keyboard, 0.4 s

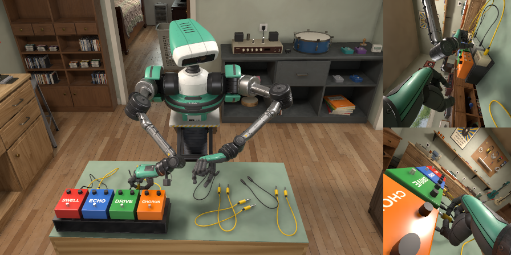R -257 912 991, -41 91 5, -91 -41 6, 2, tips 19 34 106, 20 56 108, 7 45 63, -10 43 56, -22 42 51. L 11 825 922, -31 64 -70, 91 42 -1, 16, tips 15 -25 125, 15 -69 126, 6 -43 74, -10 -40 66, -21 -39 60. Base. Camera 992, -2 53 85, 100 3 0

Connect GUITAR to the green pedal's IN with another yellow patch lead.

R> s6 x2 thumb 0 2 -1 index 1 -2 -2
